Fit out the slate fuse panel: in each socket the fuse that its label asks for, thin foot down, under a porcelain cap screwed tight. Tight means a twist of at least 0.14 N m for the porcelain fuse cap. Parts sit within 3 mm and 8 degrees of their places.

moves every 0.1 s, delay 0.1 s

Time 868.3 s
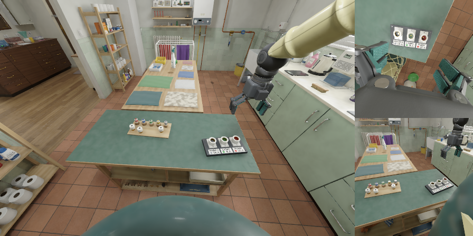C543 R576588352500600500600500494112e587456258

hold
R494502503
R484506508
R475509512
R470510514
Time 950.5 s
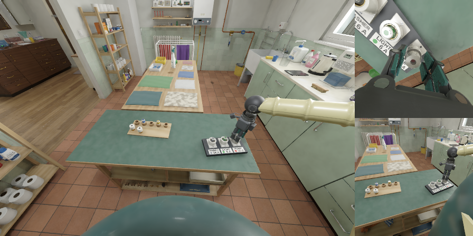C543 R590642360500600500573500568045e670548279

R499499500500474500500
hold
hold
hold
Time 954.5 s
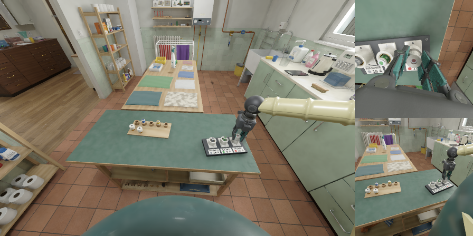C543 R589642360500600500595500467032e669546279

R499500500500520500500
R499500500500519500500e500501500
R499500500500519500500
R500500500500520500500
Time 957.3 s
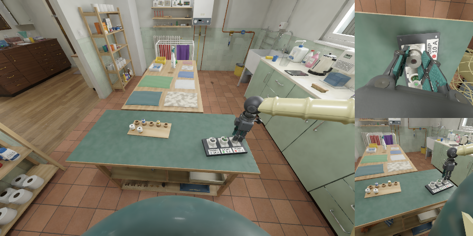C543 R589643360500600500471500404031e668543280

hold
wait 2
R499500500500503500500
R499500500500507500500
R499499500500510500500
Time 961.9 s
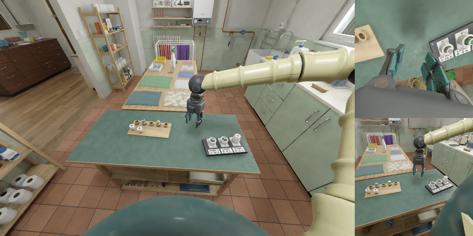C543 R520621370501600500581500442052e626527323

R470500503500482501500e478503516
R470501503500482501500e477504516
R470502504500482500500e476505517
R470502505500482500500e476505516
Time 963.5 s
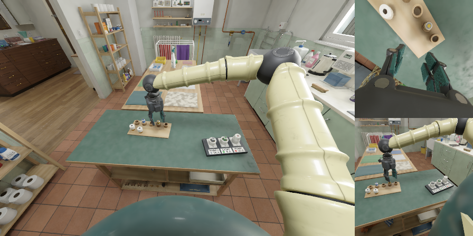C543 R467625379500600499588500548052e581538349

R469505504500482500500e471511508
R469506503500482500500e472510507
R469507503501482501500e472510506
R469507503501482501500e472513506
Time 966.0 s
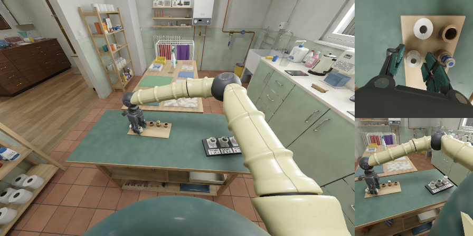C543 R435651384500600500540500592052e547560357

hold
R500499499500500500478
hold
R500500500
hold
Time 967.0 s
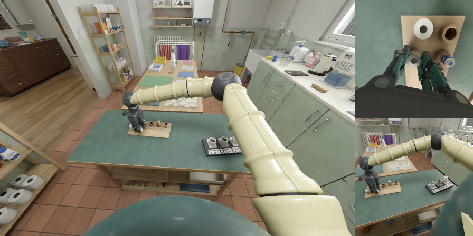C543 R435650384500600500540500592031e548559357

R502469499500499500500e505483497
R511467498500494500500e513482497
R521468496500489500500e524483497
R528473495500485500500e530487497
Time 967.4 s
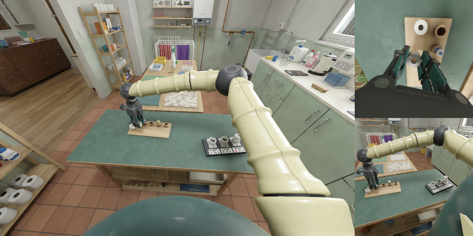C543 R437636383500600500536500593031e552552356

R531479494500483500500e532491497
R533485494499482499500e534493496
R535488494499481499500e535494495
R535491493500481500500e535498495
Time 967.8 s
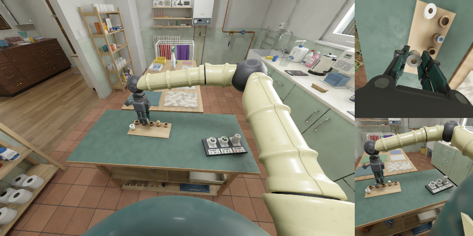C543 R450626381500600500512500599031e566547354

R535493493500482500500e535499494
R535493493499482499500e535499493
R535493493499482499500e534500492
R535495493500482500500e535501491
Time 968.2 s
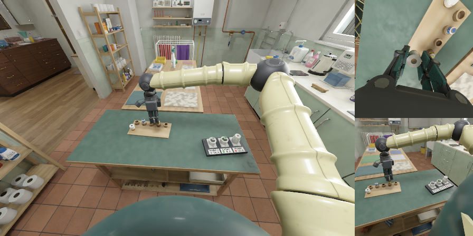C543 R466623378500600500484500599031e582546351

R536496493500482500500e535502490
R537496493499482499500e534502489
R536496493499482499500e533502488
R534496493500481500500e533502487
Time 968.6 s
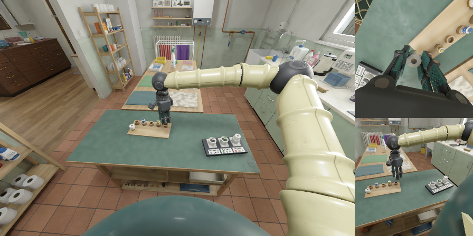C543 R482621375500600500457500590031e598547347

R533496494500481500500e533502486
R535498494500482499500e531505486
R536500494499482499500e533506484
R537501494499482500500e533505482
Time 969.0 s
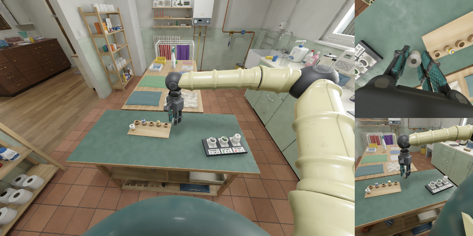C543 R498619372500600501433499574031e613549340

R537500494500482500500e532505481
R535498494500482499500e531505481
R533497494500482499500e528504481
R533498495499482499500e529505480
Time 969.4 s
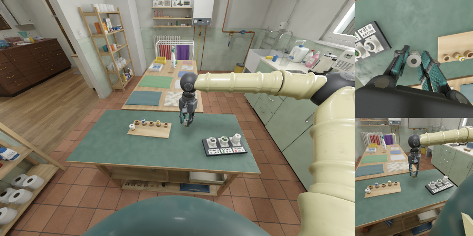C543 R514619369500600500415499553031e628551332

R534500494499482500500e528507479
R533501493500482500500e527507478
R533501492500481499500e528508477
R534500493500482499500
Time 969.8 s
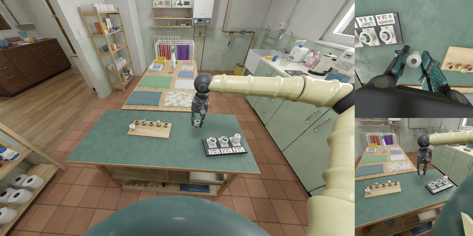C543 R529619367499600500404499527031e641554322

R534501494500482500500
R533502493500482500500
R533502492500482499500e523510475
R533502493499482499500
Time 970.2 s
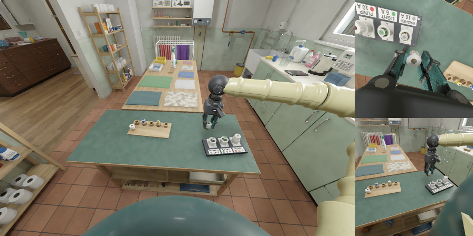C543 R544620364499600501400499499031e652556311

R534503494499482500500
R534504494500482500500
R533506493500482499500e520510472
R530510493500484499500e517512475
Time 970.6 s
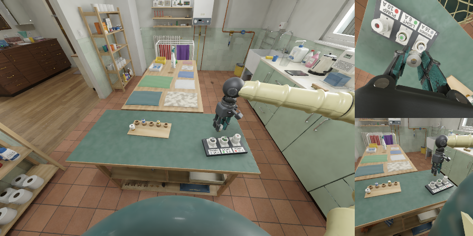C543 R559621361499600500404499471031e662560298

R525514494500487500500e515512477
R515517496500492500500
R505519498
R500512500
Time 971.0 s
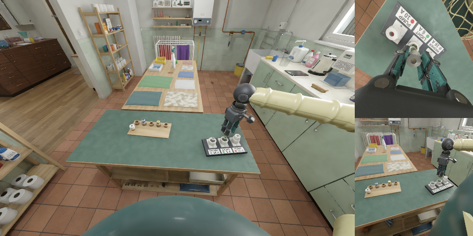C543 R570627358499600500412500453031e668566289

R499503501
hold
hold
R500505501
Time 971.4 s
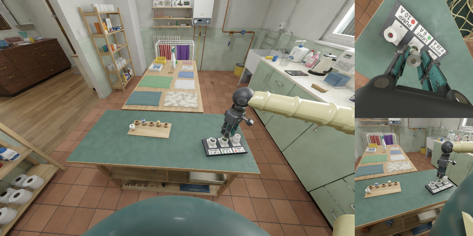C543 R570631358500600500412500452031e669566289

R501509501
R501507500
hold
hold
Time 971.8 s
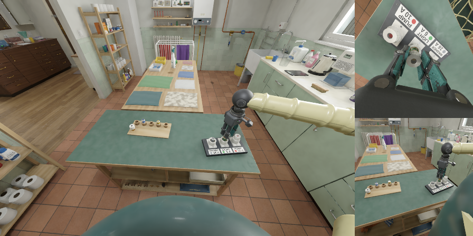C543 R571633359500600500412500452031e669567289

R499499500
hold
R500501500
R500504500
R500506499
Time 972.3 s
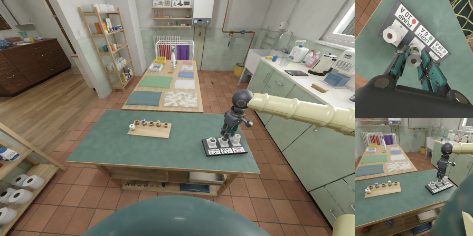C543 R571634359500600500412500452031e669567289

R499506499
R499506500
R499507500
R499507501
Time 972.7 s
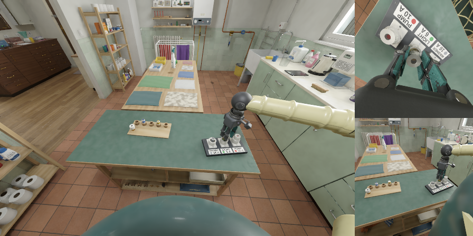C543 R571637358500600500412500452031e669568289

R499506501e499505502
R499504500e501505500
R499503500
R500502500
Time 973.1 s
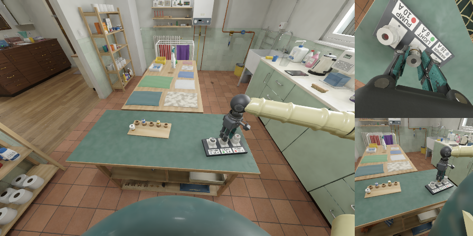C543 R571640359500600500412500452031e668570289

hold
hold
R500501500500516500500
R499501501500532500500
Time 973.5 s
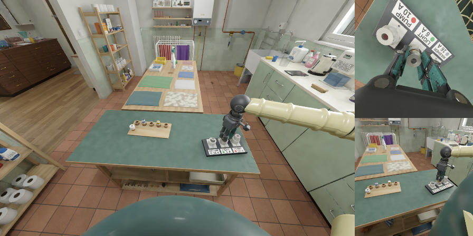C543 R571640359500600500410500455031e669570289

R499501501500538500500e499502501
R499502500500538500500
R499502500500538500500
R499501500500539500500e499500501
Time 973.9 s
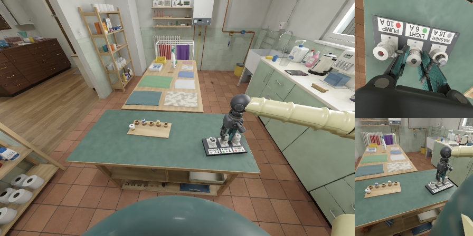C543 R571639359500600500401500510031e668569289

R499501500500538500500
R499501500500538500500e499501501
R499501500500538500500
R499501500500538500500e499502501
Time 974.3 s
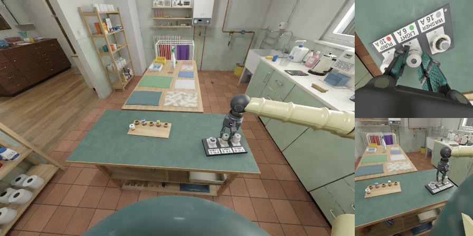C543 R571639359500600500423500563031e668569290

R499501501500538500500
R499501501500538500500
R499501500500539500500e499501501
R499501500500538500500
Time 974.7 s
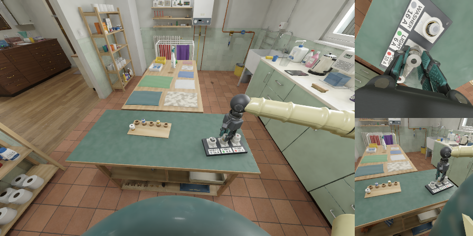C543 R571639359500600500470500595031e668569290

R499502500500538500500
R499502499500538500500e501502499
R499502500500538500500
R499502500500538500500
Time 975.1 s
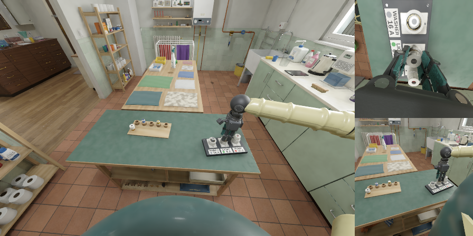C543 R571640358500600500527500596031e669569289

R499501500500538500500e499502501
R499501500500538500500
R499501500500538500500
R499501500500538500500e499501501
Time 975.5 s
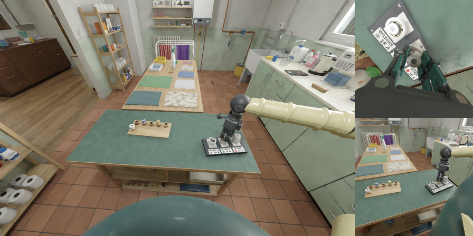C543 R571640358500600500576500565031e668569289

R500501500500538500500
R500501500500538500500
R500501500500538500500e499501501
R500501500500538500500
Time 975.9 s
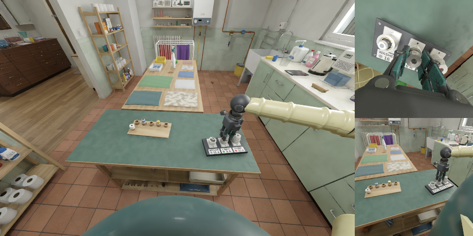C543 R571640358500600500599500513031e668568290

R500501500500538500500e499502501
R500501500500538500500
R499501500500538500500
R499501500500538500500e499500501
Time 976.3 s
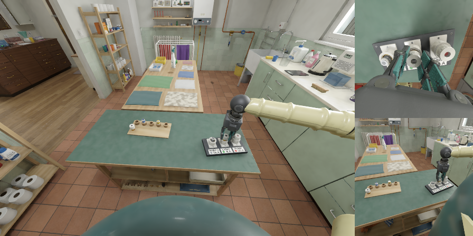C543 R571640358500600500590500456031e668569289

R499501500500537500500
R499501499500538500500e499502501
R499501499500538500500
R499501499500537500500
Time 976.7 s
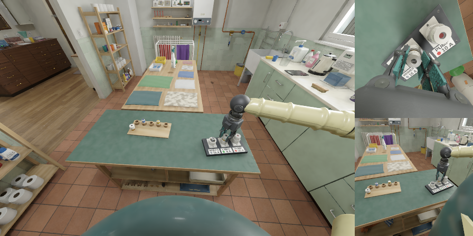C543 R571640358500600500551500414031e668569290

R499501499500538500500e499502501
R499501499500538500500
R499501500500538500500
R499501500500534500500e499501501
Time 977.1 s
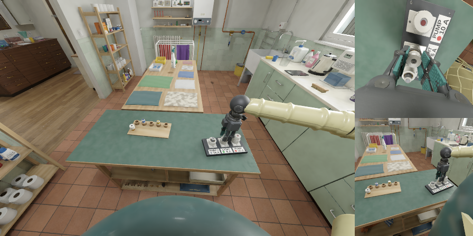C543 R570640358500600500496500400031e668569290

R499501500500521500500
R499501500500507500500
hold
hold
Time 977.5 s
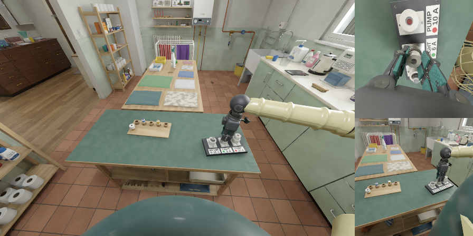C543 R571640359501600500469500405031e668568290

R499501500500500501514
hold
hold
hold
R500499500500488500500
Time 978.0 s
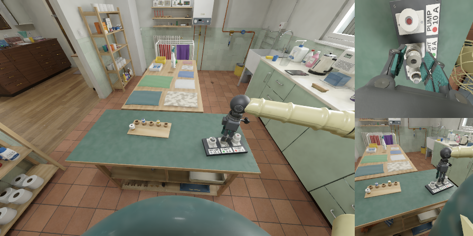C543 R570640358500600500469500405045e668568289

R500499500500469499500e500501501
R500500500500456499500
R499501500500452500500e499500501
R499500499500451500500
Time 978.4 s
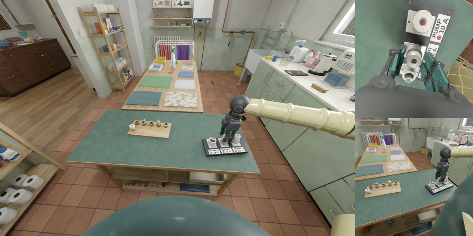C543 R571641358500600500509500400045e668569290

R499498499500452500500e501502499
R499498500500452500500
R500500500500452500500
R500501500500452500500e501501499
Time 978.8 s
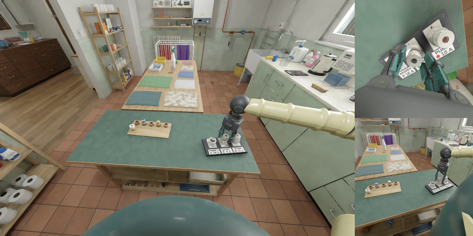C543 R570641358500600500575500433045e668569290

R499500500500452500500
R499500500500452500500e499500501
R499500500500451500500
R500499500500452500500e501502499
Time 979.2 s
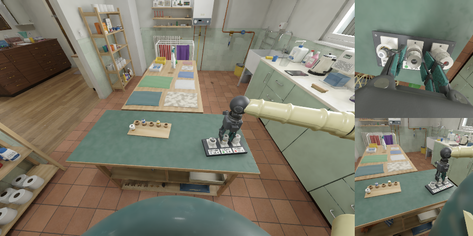C543 R570641358500600500600500501045e668569290

R500498500500452500500
R500500500500452499500e501502500
R499500500500452499500
R499500500500451500500
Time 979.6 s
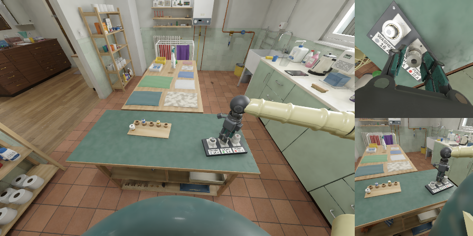C543 R571641358500600500573500569045e668570290

R500500500500452500500e502502498
R500500499500452500500
R500499500500452500500
R500498500500452500500e502500498
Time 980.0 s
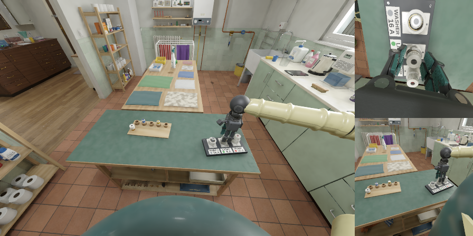C543 R571641358500600500507500600045e668569290

R499499500500451500500
R499500500500452500500e499502501
R500500500500452500500
R500500500500452500500e500501500
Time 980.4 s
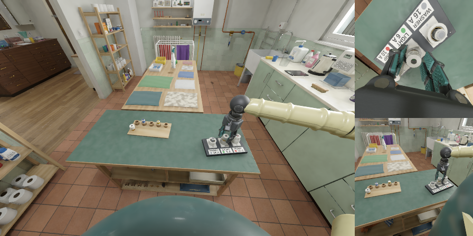C543 R571640359500600500437500578045e668569290

R499499500500452500500
R499500500500452500500e499501501
R500501500500452500500
R501500500500452500500e501503499
